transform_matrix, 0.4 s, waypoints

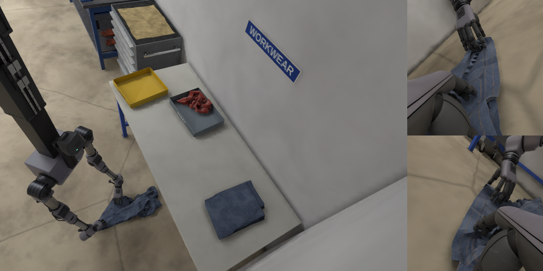R 225 -161 26, 1 5 -100, 9 99 5, 96, tips 15 -11 123, 26 104 125, 5 105 125, -16 105 122, -39 101 104. L 245 131 25, 2 -5 -100, -35 94 -6, 96, tips 15 10 123, 26 -104 125, 5 -105 126, -16 -105 122, -39 -99 105. Base. Camera 947 -549 2415, -6 58 -81, 94 32 16
right matrix: -0.996 0.091 0.006 0.225 0.091 0.994 0.054 -0.161 -0.001 0.054 -0.999 0.026; gripper: 0.096; thumb: 0.015 -0.011 0.123; index: 0.026 0.104 0.125; middle: 0.005 0.105 0.125; ring: -0.016 0.105 0.122; little: -0.039 0.101 0.104
left matrix: -0.937 -0.350 0.021 0.245 -0.350 0.935 -0.054 0.131 -0.001 -0.058 -0.998 0.025; gripper: 0.096; thumb: 0.015 0.010 0.123; index: 0.026 -0.104 0.125; middle: 0.005 -0.105 0.126; ring: -0.016 -0.105 0.122; little: -0.039 -0.099 0.105
base: 0.000 0.000 0.000

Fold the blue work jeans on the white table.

right matrix: -0.996 0.091 0.006 0.225 0.091 0.994 0.053 -0.162 -0.001 0.054 -0.999 0.015; index: 0.025 0.104 0.125; little: -0.040 0.101 0.104
left matrix: -0.937 -0.350 0.021 0.245 -0.351 0.935 -0.054 0.131 -0.001 -0.058 -0.998 0.015; thumb: 0.015 0.010 0.124; index: 0.025 -0.104 0.125; little: -0.039 -0.101 0.104
